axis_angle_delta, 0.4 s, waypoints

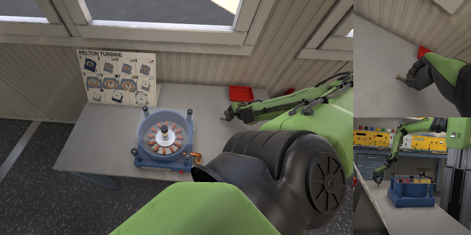R 286 -534 56, 7 6 -100, 62 -79 0, 6, tips 15 35 124, 25 55 126, 7 57 125, -10 42 56. Base. Head -37 57. Camera 106 -43 739, 43 -33 -84, -61 -80 0

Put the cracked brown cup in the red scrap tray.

position: 1.0 -0.6 0.5; rotation: -0.30 -0.06 0.95 2.3; gripper: 0.0; thumb: 0.2 1.8 -0.7; index: -0.3 -0.9 -0.4; middle: -0.1 -0.8 -0.3; ring: -0.1 0.1 0.0
base: 0.0 0.0 0.0
